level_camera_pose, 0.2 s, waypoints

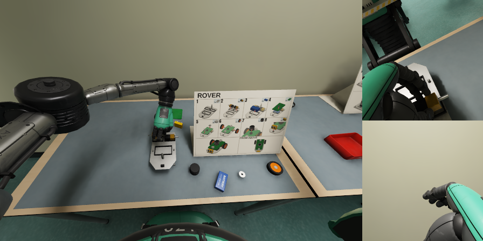R 439 -20 289, -65 51 56, 36 -44 82, 96, tips 15 -12 123, 21 106 124, 4 106 125, -13 107 122, -28 104 102. L -109 440 327, -26 97 -2, -4 1 100, 18, tips 15 -31 124, 24 -63 125, 6 -64 125, -10 -43 56, -22 -42 51. Base. Head -2 42. Camera 1341, 0 73 68, 100 0 0
R610495322435551556536456582096t500500500i500500500m500500500r500500500l500500500 L473610332474597498496501600018t500500500i500500500m500500500r500500500l500500500 B500500500 E500500

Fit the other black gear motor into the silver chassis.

L473613332474597498496500600003t502490498i499506498m500505498
